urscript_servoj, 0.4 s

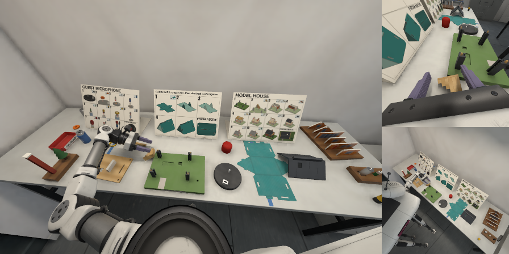R joints -66 68 84 69 52 97 78, 729 122 70, -17 -86 -48, -96 3 28, 72. Torso joints 675. Base. Camera 250 -17 650, 70 -15 -70, -21 -98 0
servoj([-1.1575, 1.1927, 1.4654, 1.2064, 0.9059, 1.6888, 1.3568])
rq_move(87)
set_torso([0.675])
set_base([0.000, 0.000, 0.0000])

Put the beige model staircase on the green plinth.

servoj([-1.1830, 1.1403, 1.5029, 1.2033, 0.9488, 1.6738, 1.4031])
